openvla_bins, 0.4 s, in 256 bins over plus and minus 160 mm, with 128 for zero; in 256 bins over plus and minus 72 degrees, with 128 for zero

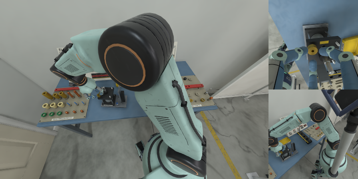R -241 26 581, 14 45 88, 56 -77 30, 27, tips 0 -21 146, 17 13 147, -19 11 146. Base. Head -24 54. Camera 1520, 0 -58 -81

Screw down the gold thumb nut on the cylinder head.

128 128 129 118 108 111 64 128 127 128 128 128 128 128 128 128 128 128 128 128 128
